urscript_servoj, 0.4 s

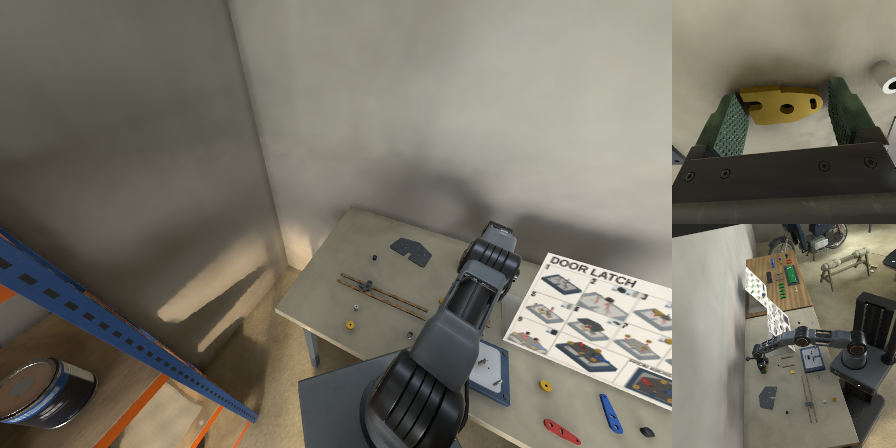R joints 56 73 47 0 60 -9, 403 -516 877, 0 0 -100, -73 -68 0, 77. Torso joints 582. Base. Camera 20 145 1615, 71 -19 -68, -26 -97 0
servoj([0.9844, 1.2759, 0.8222, -0.0007, 1.0410, -0.1586])
rq_move(47)
set_torso([0.582])
set_base([0.000, 0.000, 0.0000])

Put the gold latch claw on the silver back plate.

servoj([0.9842, 1.2810, 0.8193, -0.0006, 1.0391, -0.1584])
rq_move(155)
set_base([0.000, 0.000, -0.0001])
